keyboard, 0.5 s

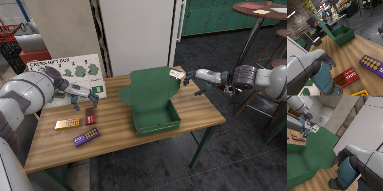R 258 531 629, -31 91 28, -67 -42 61, 56, tips 21 19 153, 30 96 155, 6 96 154. L -346 641 600, 0 100 0, -95 0 -30, 74, tips 21 -11 153, 30 -106 155, 5 -105 155. Base. Camera 1505, -1 68 73, 100 1 0

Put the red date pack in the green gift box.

L> d3 f51 s7 z3
